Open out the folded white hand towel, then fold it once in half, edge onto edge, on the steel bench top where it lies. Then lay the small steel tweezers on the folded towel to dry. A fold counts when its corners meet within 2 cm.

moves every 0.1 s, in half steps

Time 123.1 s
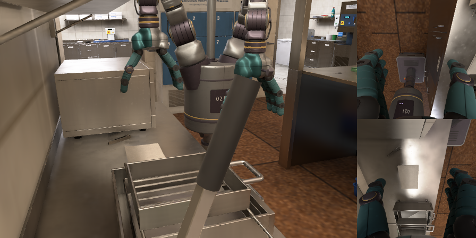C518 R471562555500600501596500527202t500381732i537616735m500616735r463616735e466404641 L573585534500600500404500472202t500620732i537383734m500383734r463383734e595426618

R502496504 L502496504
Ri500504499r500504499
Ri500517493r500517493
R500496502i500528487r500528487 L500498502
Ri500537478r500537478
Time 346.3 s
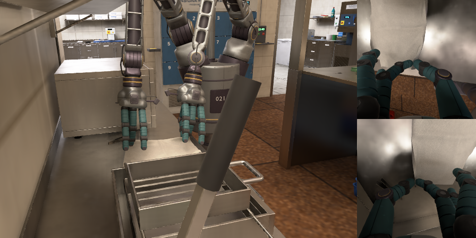C518 R445621547494597477529480406000t500480733i537624732m500508735r463624732e464430598 L505620560483595473470521593000t500504730i537373731m500476733r463373731e551438622

Lt500521502i500472483m500501502r500470482
Lt500519502i500477484r500471480
Lt500512501i500485488
Lt500505500i500489491r500491492
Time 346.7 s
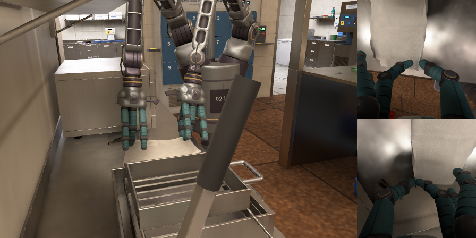C518 R445621547494597477529480406000t500480733i537624732m500508735r463624732e464430598 L505620560483595473470521593019t500524732i537342712m500477735r463339709e551438622

Lr500497497
L500492502t500503500m500498500
L502478500502500500500t500508500m500492500r500495495
L506462497504502501500t500511500m500489500
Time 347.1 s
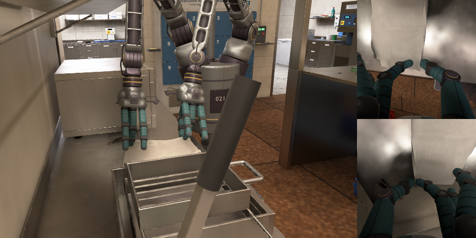C518 R445621547494597477529480406000t500480733i537624732m500508735r463624732e464430598 L505619560483595474470520593025t500528732i537336707m500475735r463340710e554437621

L514456486506504501500
R502496502 L519460473508510501500
L523470459510516499500m500498500e649544418
L530482448512522496500e630558425
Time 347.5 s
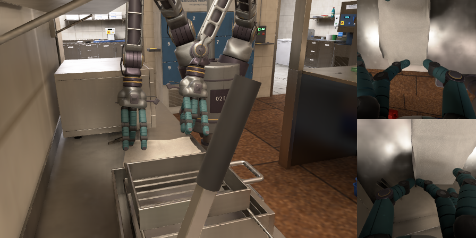C518 R445621547494597477529480406000t500480733i537624732m500508735r463624732e464430598 L508611555482596478476517596042t500537732i537336707m500466735r463339710e579438610

L531488440514526496500e616572429
L534490433516528496500
L537486429514528496500
L539488428514528496500
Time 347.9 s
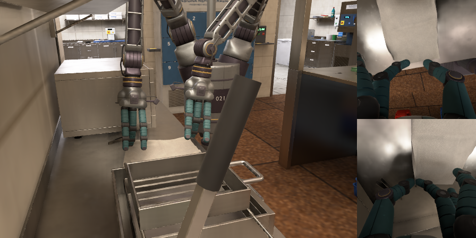C518 R445621547494597477529480406000t500480733i537624732m500508735r463624732e464430597 L515609541484598492497508600043t500537732i537336707m500466735r463339710e600452598

L536490433512526496500
L531490440510524497500
L521494459506516499500
L512496482
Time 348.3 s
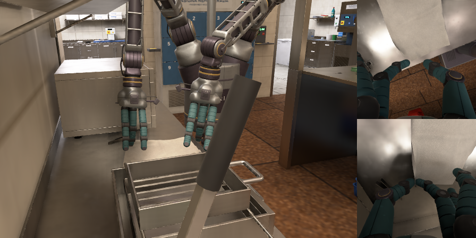C518 R445621547494597477529480406000t500480733i537624732m500508735r463624732e464430598 L521607529486599503515499599043t500537732i537336707m500466735r463339710e606465592

hold
hold
hold
hold
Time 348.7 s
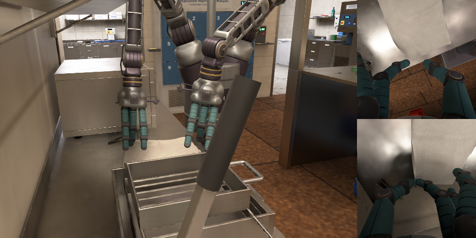C518 R445621547494597477529480406000t500480733i537624732m500508735r463624732e464430598 L521607529486599502515500599043t500537732i537336707m500466735r463339710e607465592

hold
hold
hold
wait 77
L493512493499510494500t500498500m500502500r500496497
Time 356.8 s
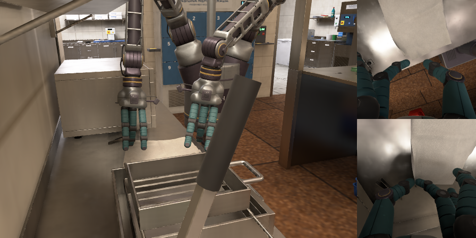C518 R445621547494597477529480406000t500480733i537624732m500508735r463624732e464430598 L521607528486599502515500599043t500537732i537336707m500466735r463339710e607465592

L486528484498520488500t500497499m500503499r500497497
L479540478498526484500t500495499i500503503m500508498r500501500
Rm500471485r500500499 L479540476496524484500t500498500i500501500m500502500r500499499
Rt500516493i500510495m500480490r500510495 L484536482494520487500t500497499i500502501m500504499r500502502e440550487
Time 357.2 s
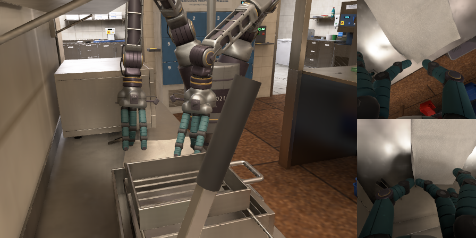C518 R445621547494597477529480406000t500480733i537624732m500508735r463624732e464430598 L517616523496600504532497595034t500533732i537338709m500471734r463338708e595475588

Rt500506496i500527485m500498496r500525486 L489530489495516489500t500501500i500498498m500497501r500497498
Rt500499499i500531482m500510500r500529482 L495524495
Rt500497499i500526482m500512500r500521486 L500520500
Ri500516487m500512501r500517487 L502518502496500501500
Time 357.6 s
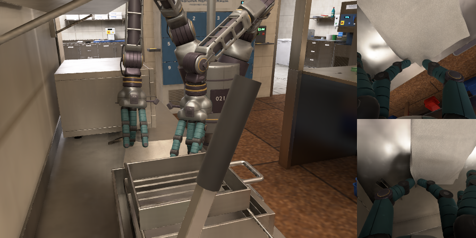C518 R445621547494597477529480406010t500479732i537657712m500517734r463654715e464430598 L517622522501600503537497593037t500534731i537336707m500469734r463336707e588481587

R502496504i500509492m500506500 L501516504
R502496512504500501500m500501500r500508493 L501510504m500499501
R501498524510500503500r500504497 Lt500499500i500501501m500501501r500501501
R502498528513502504500 Lt500496499i500508507m500504499r500505504
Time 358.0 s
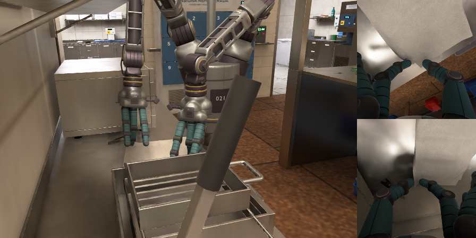C518 R445621550493598482529484405015t500477732i537664707m500520734r463664706e464429598 L516622522501600501537499593034t500534731i537336707m500471733r463336707e588481587

R504496528513502504500 Li500510508m500505499r500511510
R504496528513500504500 Li500510508
R501492526511500505500t500496500m500503500 Li500510508m500501501r500510508
R502472512504500501500m500504500 Lt500500501i500510507m500498502r500509506
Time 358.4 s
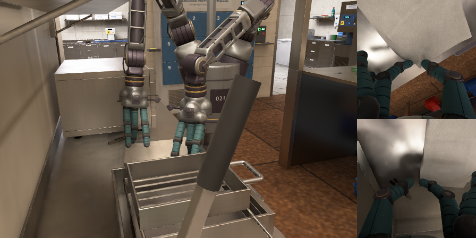C518 R445621556490599489528492404017t500476732i537664707m500521734r463664707e468429597 L516623522501600502537498593026t500530730i537349717m500476732r463348717e588481587

R503452496498502500500 Lt500501501i500509506m500497502r500504503
R505454479496514499500 Li500503502m500496502r500502501
R508470465496526499500 Li500497498
R508484455496534497500 Li500493495r500497498
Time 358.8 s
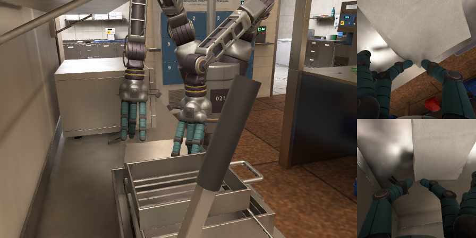C518 R446613550490599487516489402022t500474732i537664707m500524734r463664707e468424602 L516622522501600502537498593026t500530730i537353720m500476732r463352720e588481587

R508492451496536499500 Li500492494m500496502r500494495
R506494451496538499500 Lt500502501i500492494r500493494
R510494448496536499500 Li500494495r500494495
R508492451494536499500 Li500495496m500495502r500494496
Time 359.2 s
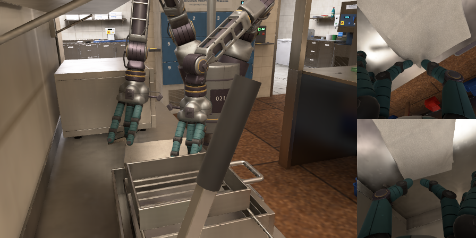C518 R447612539488599488487486402022t500474732i537664707m500524734r463664707e473426597 L516622522501600502537498593027t500530731i537344713m500476732r463344713e588481587

R508492451494536499500 Li500496497r500495497
R508492451494536499500 Li500496497r500497498
R508494449494536499500 Lr500497497
R508494449494534499500e521522471
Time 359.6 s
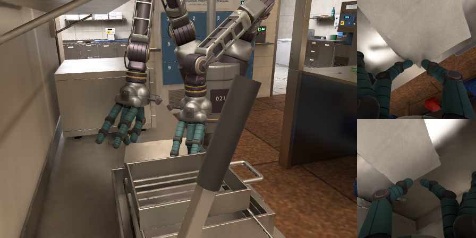C518 R448612528486598489460484410022t500474732i537664707m500524734r463664707e480429592 L516622522501600502537498593027t500530731i537340710m500476732r463340711e588481587

R506494451494534499500 Li500499499
R506492451494536499500
R508494451494536499500 Li500499499
R510494448494534499500
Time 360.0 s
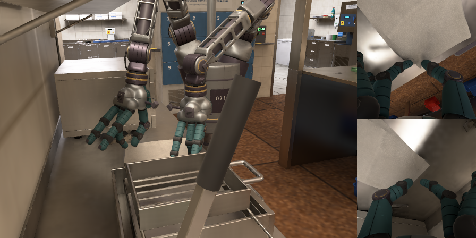C518 R449611517484598490436482425022t500474732i537664707m500524734r463664707e485433587 L516622522501600502537498593027t500530731i537339709m500476732r463342712e588481587

R508494451494534501500
R506492451494536501500
R508494451494536499500
R508494451494534499500
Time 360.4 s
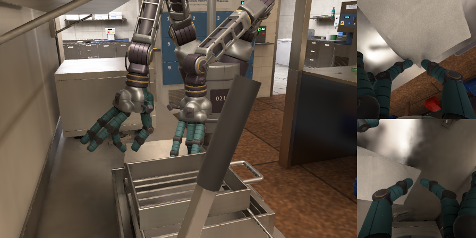C518 R450611506483598492418481446022t500474732i537664707m500524734r463664707e491438581 L516622522501600502537498593027t500530731i537339709m500476732r463342712e588481587

R506494453494532499500
R504494471494520501500
hold
hold
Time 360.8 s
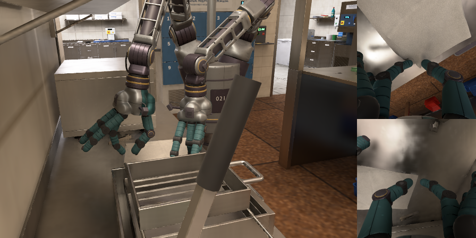C518 R451610501482598492412480457022t500474732i537664707m500524734r463664707e495442577 L516622522501600502537498593027t500531731i537339709m500476732r463342712e588481587

hold
hold
hold
R499496504
hold
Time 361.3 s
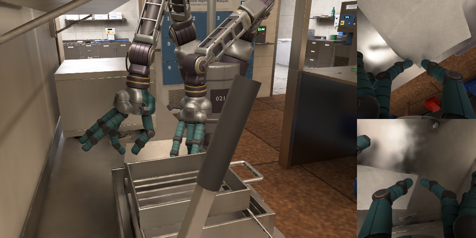C518 R451610501482598491412480457022t500474732i537664707m500524734r463664707e495441578 L516622522501600502537498593027t500530731i537339709m500476732r463342712e588481587

hold
hold
R502506502 L502508502r500494494
R502516502 Lt500500501i500497497m500496502
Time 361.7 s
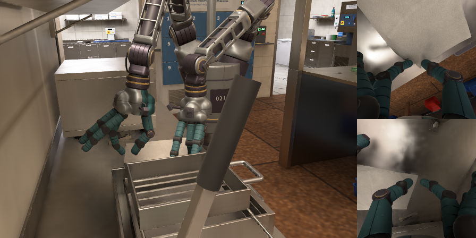C518 R451611501482598491412480457022t500474732i537664707m500524734r463664707e495441578 L516622522501600502537498593027t500531731i537339709m500476732r463342712e588481587

R502524502 L502508500i500498498m500499501r500494495
R502522500 L502508498t500497500i500504504m500503500r500497498
R502520502 L500508498t500493498i500509507m500510497r500503502
R500518502 Lt500489496i500510508m500515495r500509507
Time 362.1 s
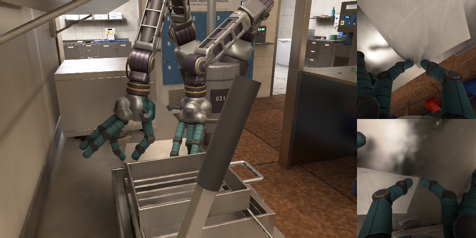C518 R451617501482598492412480457022t500474732i537664707m500524734r463664707e495445575 L516623521501600502537497593017t500527730i537344713m500482731r463343713e587482587

R500512502 L500506500t500489497i500510508m500514495r500510508
R501508504 Li500510507m500510497r500510507
R502504504 L500502500t500495500i500511507m500505499r500511507
R502506504 L500502500t500498501i500511507m500501501r500511507
